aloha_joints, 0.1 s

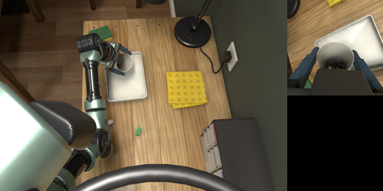R joints -12 37 -36 75 -5 -93 116, 568 239 120, 46 -14 -88, -86 -34 -39, 72. Torso joints 686. Camera 193 -147 1027, 32 25 -91, 65 -76 3
[-0.214, 0.643, -0.624, 1.316, -0.079, -1.615, 2.029, 0.89, 0.686]

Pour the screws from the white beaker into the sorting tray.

[-0.283, 0.697, -0.580, 1.202, -0.038, -1.571, 2.114, 0.82, 0.686]
